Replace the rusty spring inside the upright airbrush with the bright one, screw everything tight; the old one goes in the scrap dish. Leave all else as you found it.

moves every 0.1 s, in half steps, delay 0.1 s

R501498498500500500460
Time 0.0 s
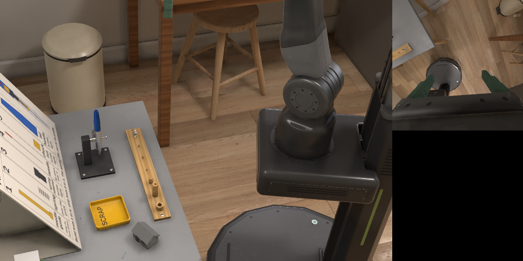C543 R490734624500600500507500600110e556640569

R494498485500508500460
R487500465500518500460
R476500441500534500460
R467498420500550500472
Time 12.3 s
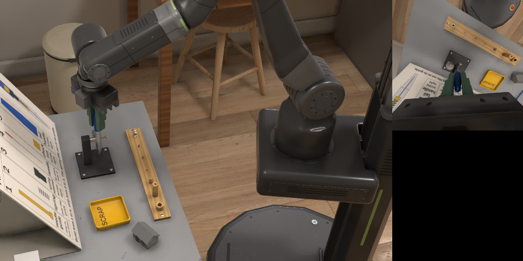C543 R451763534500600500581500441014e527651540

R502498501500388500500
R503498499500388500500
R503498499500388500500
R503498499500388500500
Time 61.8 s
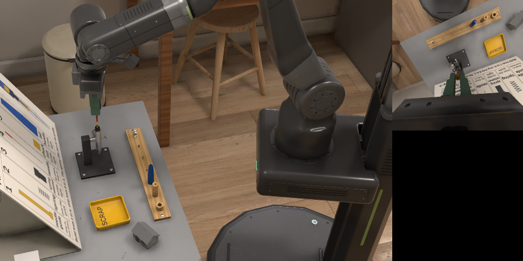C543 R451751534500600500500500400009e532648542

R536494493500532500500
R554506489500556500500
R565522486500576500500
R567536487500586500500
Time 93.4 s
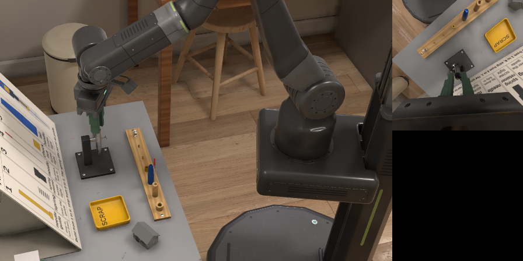C543 R451764534500600500475500403016e526652540

R503498499500604500500
R503498499500606500500
R502498501500606500500
R502498501500606500500
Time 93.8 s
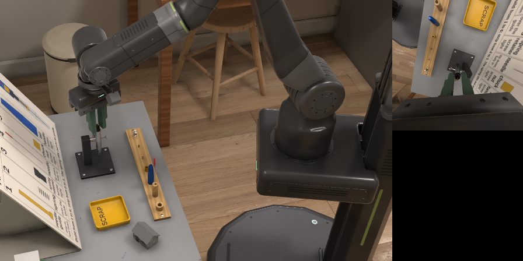C543 R451764534500600500419500442016e526652540

R502500501500606500500
R502500501500608500500
R502498501500608500500
R504498502500606500500
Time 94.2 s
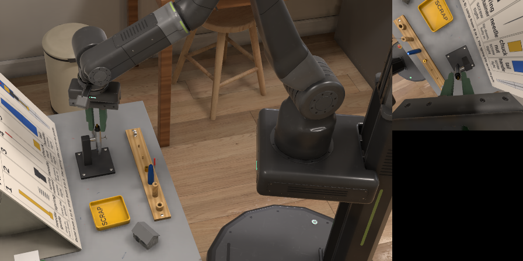C543 R451764534500600500401500517016e526652540

R502498501500606500500
R502498501500606500500
R502500501500606500500
R502500501500606500500
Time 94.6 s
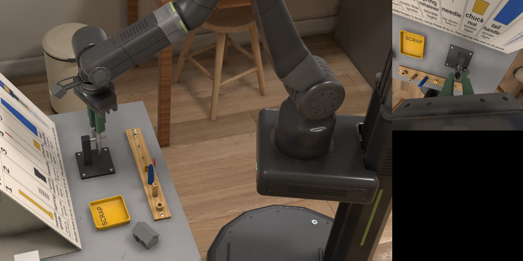C543 R451764534500600500443500582016e526652540

R502498501500608500500
R502498501500608500500
R502498501500606500500
R502498501499606502500
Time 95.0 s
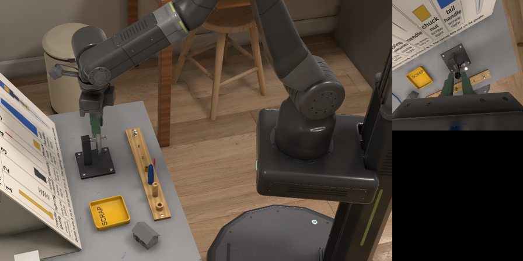C543 R451764534500600500519500598016e526652540

R502498501499606502500
R502498501500606500500
R502500501500606500500
R502500501500606500500
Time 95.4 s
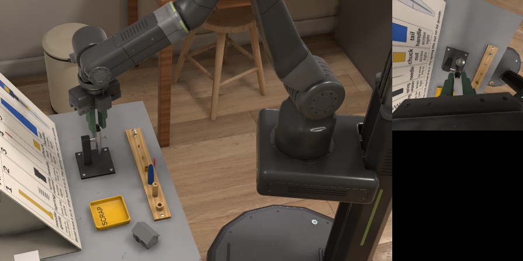C543 R451764534500600500583500556016e526652540

R504498500500608500500
R502498501500600500500
R502498501500562500500
R502498501500522500500
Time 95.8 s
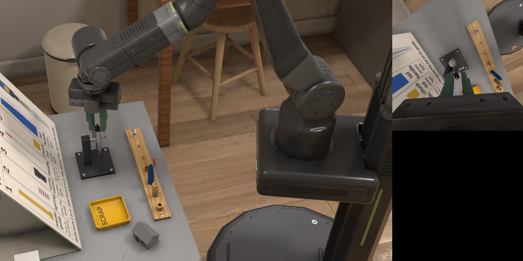C543 R451764534500600500598500481016e526652540

R502498501499504502500
R502498501499500502484
hold
hold
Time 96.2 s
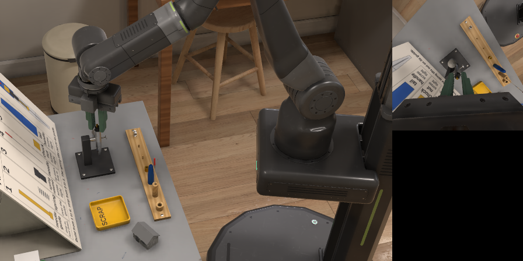C543 R451764534500600500596500471016e526652540

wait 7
R503500499
hold
hold
R503500499500454500500
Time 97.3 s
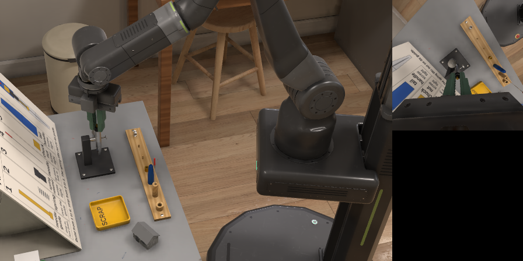C543 R451764534500600500596500472009e526652540

R504500500500408500500
R504500500500390500500
R503500499500388500500
R503500499501388498500
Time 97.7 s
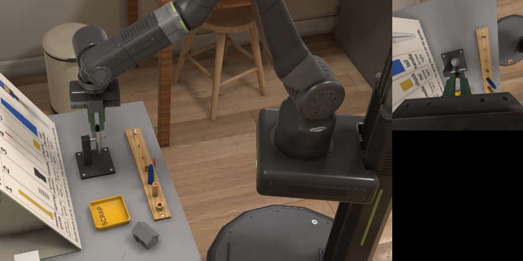C543 R451764534499600500597501525009e526652540

R503500499501388498500
R503500499500388500500
R504500500500386500500
R503500499500386500500
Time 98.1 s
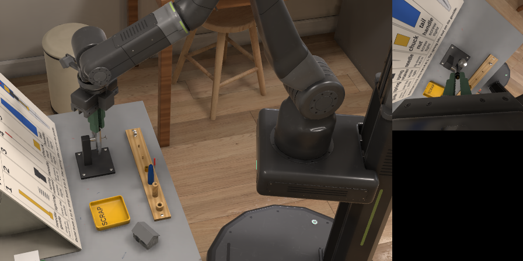C543 R451764534500600500547500588009e526652540

R503500499500388500500
R503500499498388499500
R503500499500388500500
R503500499500388500500
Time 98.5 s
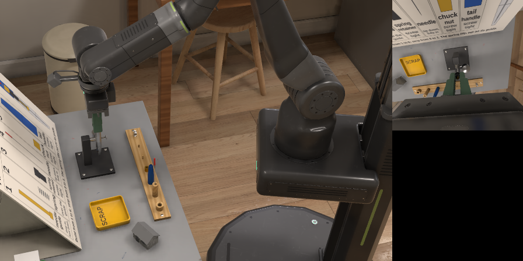C543 R451764534500600500466500594009e526652540

R503500499500388500500
R503500499500388500500
R503500499500386500500
R503500499500386500500
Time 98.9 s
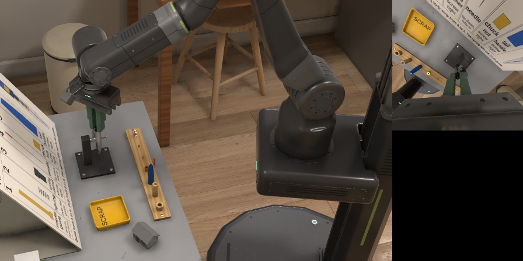C543 R451764534500600500408500538009e526652540

R503500499498388499500
R503500499498388499500
R504500500500388500500
R504500500500388500500
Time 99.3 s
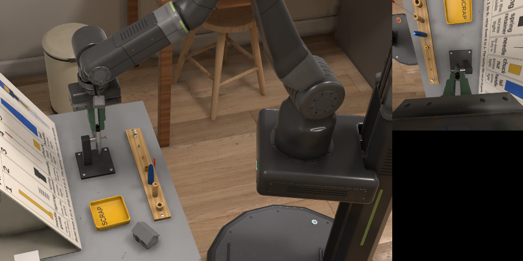C543 R451764534500600500410500457009e526652540

R503500499500388500500
R503500499500388500500
R502498501500396500500
R502496501500434500500
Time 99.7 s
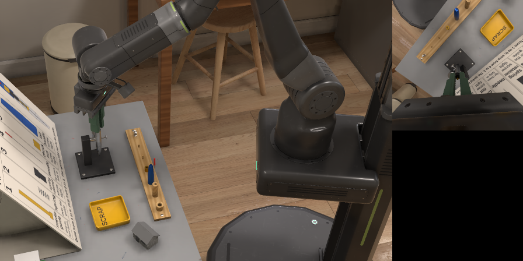C543 R451764534500600500471500404009e526652540

R502496501500476500500
hold
hold
R502482501
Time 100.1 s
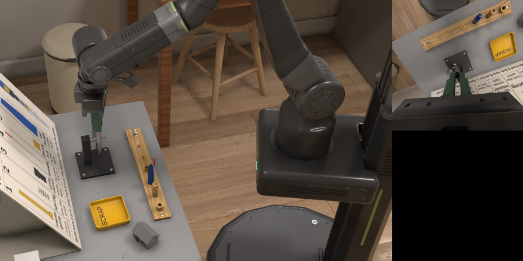C543 R451764534500600500500500400009e526651540

R502466501
R504456502
R504460500
R515472502500506500500
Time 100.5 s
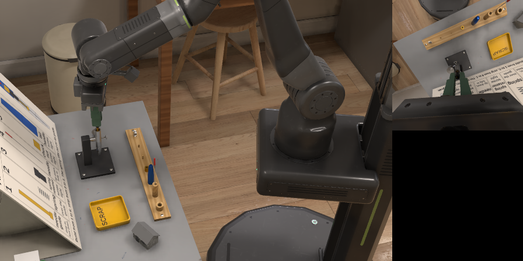C543 R451758534500600500500500400009e529650541

R529490505500514500500
R552512508500528500500
R569534508500540500500
R578554509500552500500
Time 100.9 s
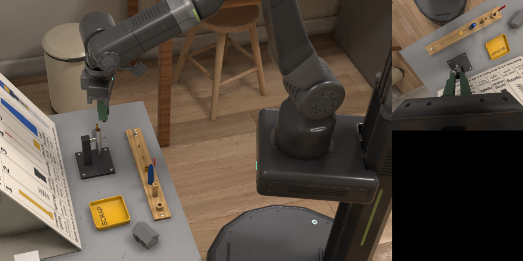C543 R457756535500600500489500401009e535647542

R579566510498560499500
R568574510498560499500
R552576508500554500500
R534570505501542498500
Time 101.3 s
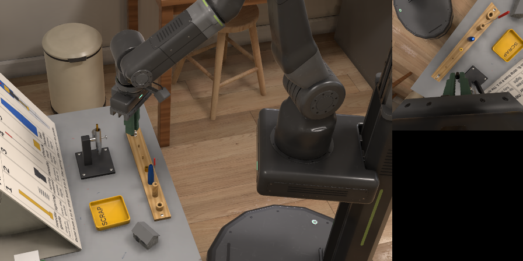C543 R473770537500600500449500414009e538646542

R520560502500530500500
R509542500500516500500
R504526502500506500500
R502512501
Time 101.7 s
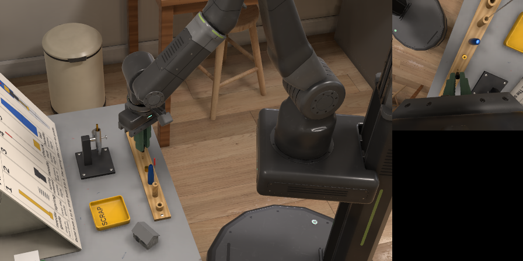C543 R477783537500600500430500428009e531649539

hold
hold
hold
R502508501
R502516501
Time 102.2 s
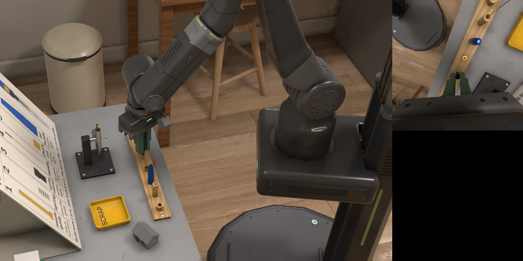C543 R477784537500600500430500429009e530650539

R502516501
R502512501
R502508501
R502504501
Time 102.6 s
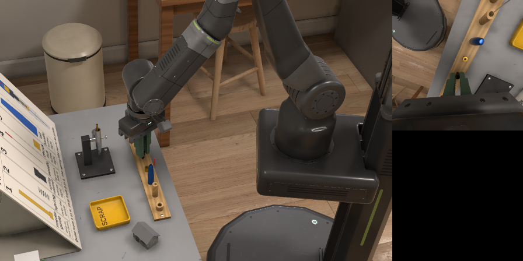C543 R477788537500600500430500428009e527651538

hold
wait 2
R500500500500500500514
R500500500500500500511
hold
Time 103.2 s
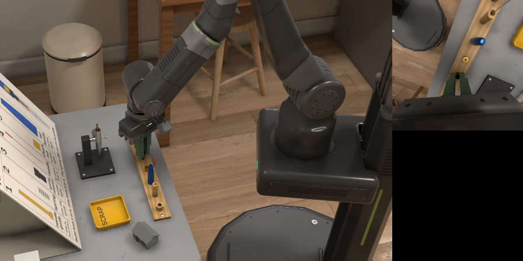C543 R477789537500600500430500428009e527652537

hold
hold
hold
hold
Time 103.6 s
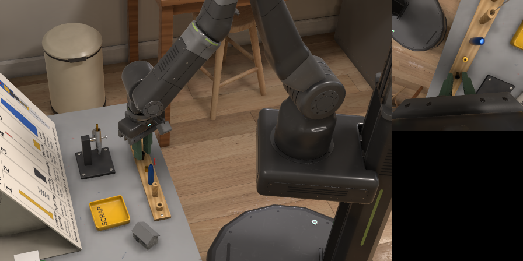C543 R477789537501600500430500428020e527652537

R502498501
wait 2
R502486501499502502500
R502468501499506502500
R497444501500512500500
R489424499500518500500
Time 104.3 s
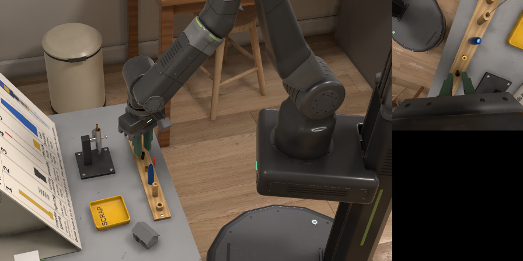C543 R477784537500600500428500431020e529650538

R474410497500524500500
R459408496500528500500
R439420494500530500500
R424436492500530500500
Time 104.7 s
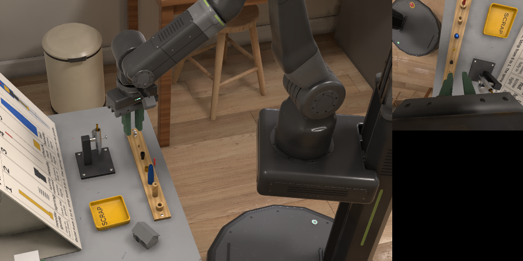C543 R470765536500600500416499445020e539645542

R422458491501526498500
R431478492501520498500
R448498494500514500500
R465510497499512502500
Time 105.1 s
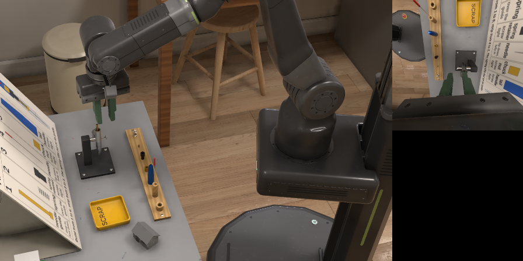C543 R454758534501600500408501461020e533648541

R483520498499508502500
R496526500500506500500
R502526501500506500500
R504520502
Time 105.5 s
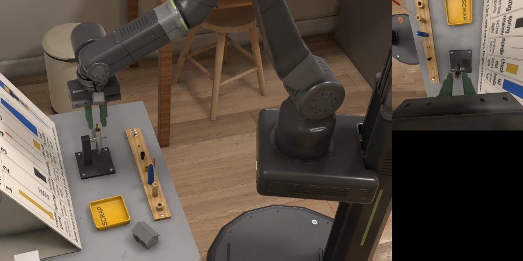C543 R451763534501600500406501466020e527651540

R504510502
hold
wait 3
R500496500500500500480
hold
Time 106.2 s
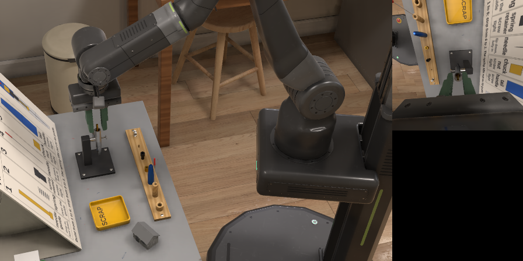C543 R451765534500600500406500467020e526652540

hold
R502500501
hold
hold
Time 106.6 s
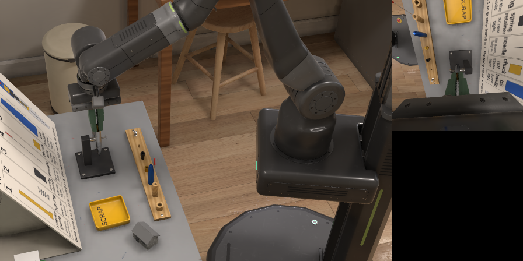C543 R451764534500600500406500467004e526652540

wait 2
R502486501
R502472501
R504462502
R504460502
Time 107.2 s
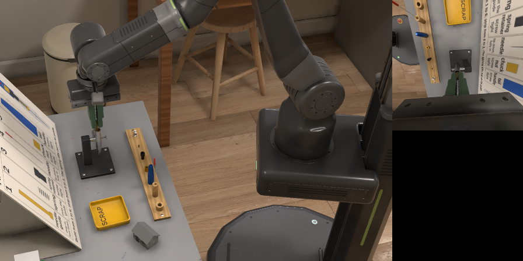C543 R451761534500600500405500467003e527651540

R502462501
R501464498
R506474485500502500500
R511484467500506500500
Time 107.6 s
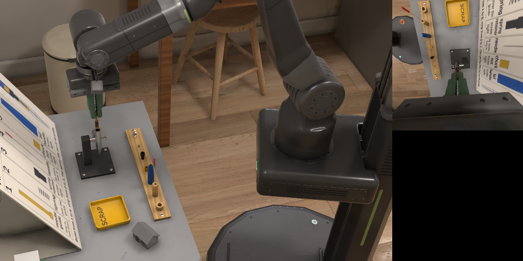C543 R451753533500600500405500468003e531649541

R525496447500508500500
R540504431500510500500
R556514424500512500500
R563520423499514502500
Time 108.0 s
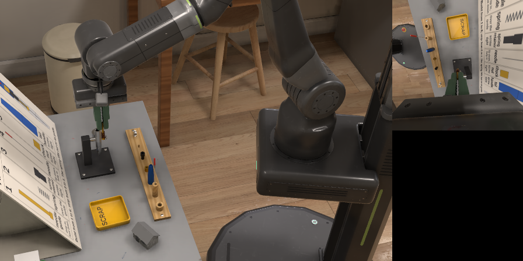C543 R457753521500600500403500474003e534648538

R569528429499516502500
R574530433498516499500
R577536440498516499500
R577542447498516499500
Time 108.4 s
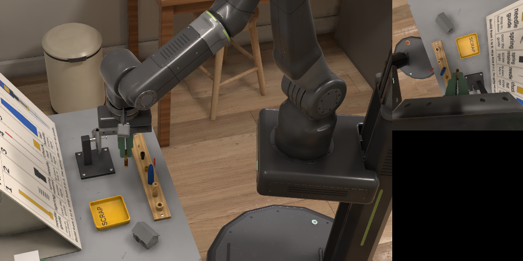C543 R472760506500600500401500485003e541646532

R573546458500514500500
R565548470500512500500
R550550484498510499500
R532546495498506499500
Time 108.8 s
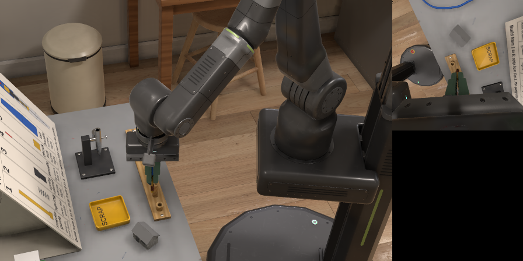C543 R487770497500600501400500496003e545646527

R516536500500504500500
R506526501
hold
hold
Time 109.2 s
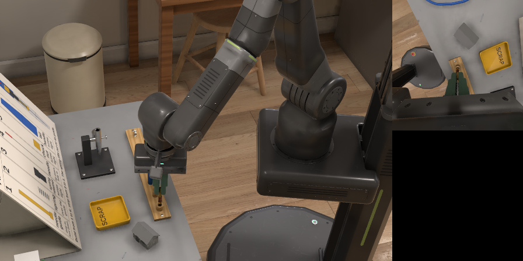C543 R490777497500600500400500498003e543648523

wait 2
R500500500
hold
R502506501
R501514503
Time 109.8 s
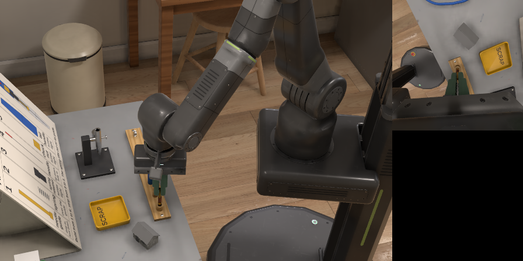C543 R489778497500600500400500498003e543648523

R501520503
R501516503
R502512501
R502508501
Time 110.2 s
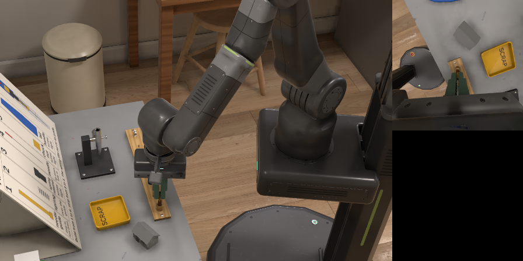C543 R489781497500600500400500498003e541649521

hold
hold
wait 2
R499500502
hold
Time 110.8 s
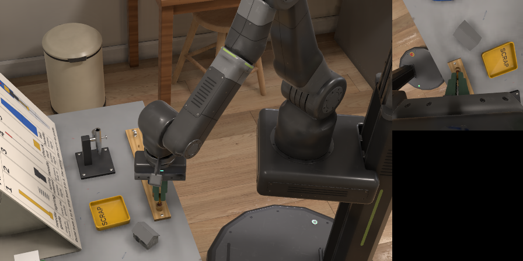C543 R490782497500600500400500498003e540650521

hold
R501498503500500500516
hold
hold
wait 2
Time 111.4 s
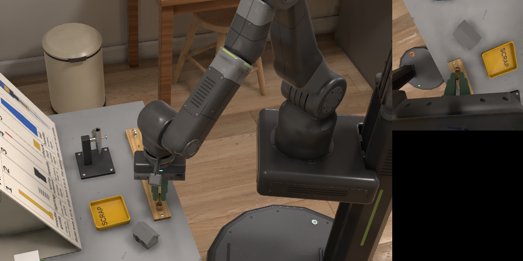C543 R489782497500600500400500498018e540650521

hold
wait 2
R501512503
R501524503
R501524503
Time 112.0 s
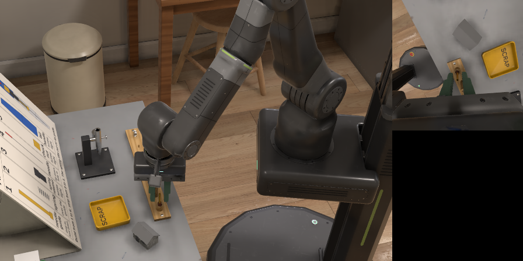C543 R489784497500600500400500498019e540650520

R502516501
R502510501
R502506501
R501504503
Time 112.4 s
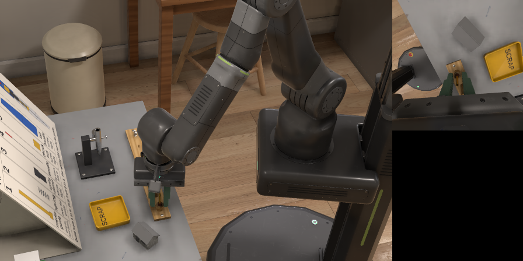C543 R489788497500600501400500498019e537652518

hold
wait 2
R504498502
R504496502500500500480
hold
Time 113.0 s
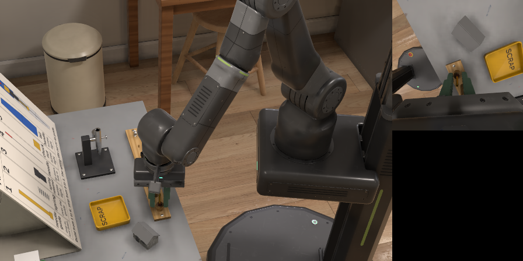C543 R489788497500600501400500498019e537653518

R501498503
hold
hold
hold
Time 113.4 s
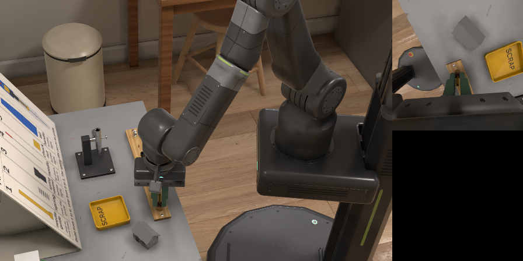C543 R489788497500600501400500498007e537652518

hold
hold
R502482501
R502462501
R501452503
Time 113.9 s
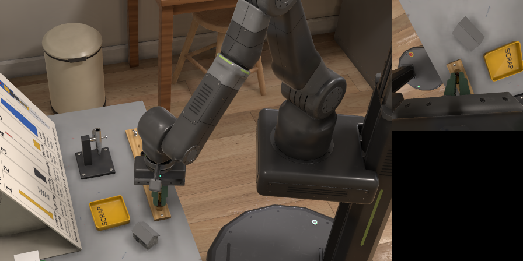C543 R489786497500600501400500498007e538652518

R501452503
R502454501
R500456500
R491464500
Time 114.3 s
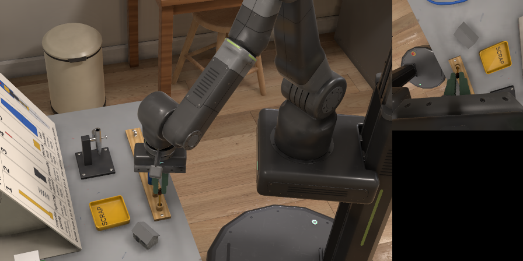C543 R490776497500600500400500498007e544648524

R478474499
R457484495
R439492491
R426498489
